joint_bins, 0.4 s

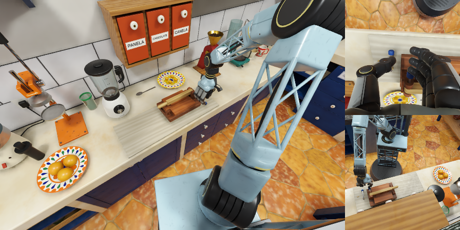R joints 40 31 32 111 -23 44 -109, 648 -161 118, 0 0 -100, -39 92 0, 33, tips 0 -29 176, 30 26 178, 0 27 178, -30 27 178. Torso joints 550. Camera 14 189 795, 61 -12 -78, -20 -98 0

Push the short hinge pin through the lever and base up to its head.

123 132 128 120 128 132 131 56 128 128 128 128 128 128 128 128 128 128 128 128 128
